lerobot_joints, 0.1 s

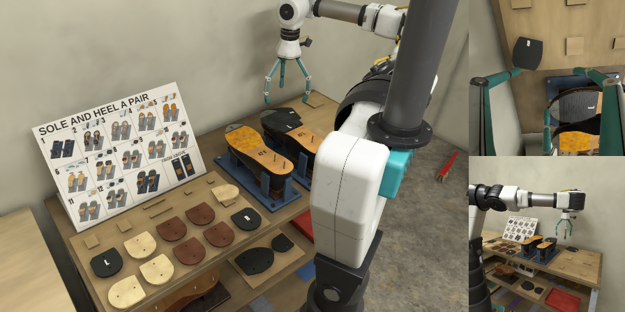R joints 45 89 -43 88 -90 90 53, 422 -570 157, 0 1 -100, -58 82 1, 127, tips 0 -70 200, 61 35 200, -61 35 200. Torso joints 364. Base. Camera -67 510 823, 42 -66 -62, -84 -54 0
{"j1.pos": 45.1, "j2.pos": 89.5, "j3.pos": -42.8, "j4.pos": 87.5, "j5.pos": -90.4, "j6.pos": 90.3, "j7.pos": 52.7, "grip.pos": 73, "thumb_x.pos": 0.0, "thumb_y.pos": -69.9, "thumb_z.pos": 199.9, "index_x.pos": 60.5, "index_y.pos": 35.2, "index_z.pos": 199.6, "middle_x.pos": -60.7, "middle_y.pos": 34.8, "middle_z.pos": 199.9, "t1.pos": 363.6, "forward.pos": 0.0, "left.pos": 0.0, "turn_left.pos": 0.0}

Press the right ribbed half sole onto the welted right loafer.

{"j1.pos": 45.9, "j2.pos": 85.8, "j3.pos": -42.0, "j4.pos": 78.3, "j5.pos": -93.8, "j6.pos": 91.2, "j7.pos": 28.4, "grip.pos": 73, "thumb_x.pos": 0.0, "thumb_y.pos": -70.1, "thumb_z.pos": 199.8, "index_x.pos": 60.5, "index_y.pos": 35.5, "index_z.pos": 199.5, "middle_x.pos": -61.1, "middle_y.pos": 34.9, "middle_z.pos": 199.9, "t1.pos": 363.6, "forward.pos": 0.1, "left.pos": 0.0, "turn_left.pos": 0.0}
